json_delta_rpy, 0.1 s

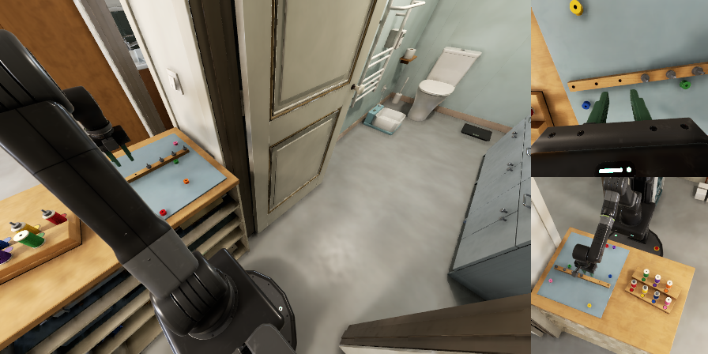R 623 -37 106, 0 1 -100, -4 -100 -1, 34. Base. Head -45 48. Camera -112 -56 576, 47 -47 -74, -71 -71 0

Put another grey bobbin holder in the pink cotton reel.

{"arm": {"position": {"x": 1.2, "y": -16.3, "z": -4.9}}}
